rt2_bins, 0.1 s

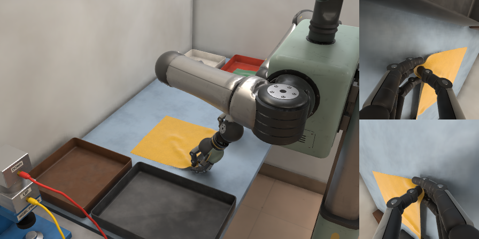R 389 -266 27, 53 1 -85, -85 -1 -53, 0, tips 0 -1 143, 23 -5 144, 0 11 150, -23 1 145. L 386 -15 28, 53 0 -85, 85 1 53, 0, tips 0 4 145, 23 0 144, 0 -13 149, -23 4 144. Base. Camera -63 920 933, 40 -72 -56, -88 -48 0

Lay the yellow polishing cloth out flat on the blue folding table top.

0 128 128 128 128 128 128 255 128 128 128 128 128 128 128 128 128 128 128 128 128 128 127 128 128 128 255 128 128 128 128 128 128 128 128 128 128 128 128 128 128 128
